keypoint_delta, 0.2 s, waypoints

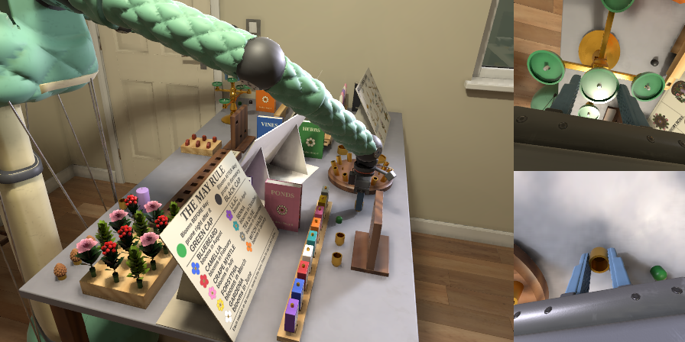R 346 725 1128, 0 100 0, -28 0 -96, 26. L -120 523 1983, 0 100 0, 96 0 -28, 54. Base. Camera 750, 0 47 88, 100 0 0

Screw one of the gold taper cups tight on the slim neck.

R500501500497500492502500508 L500503499491499504508499497 B500500500
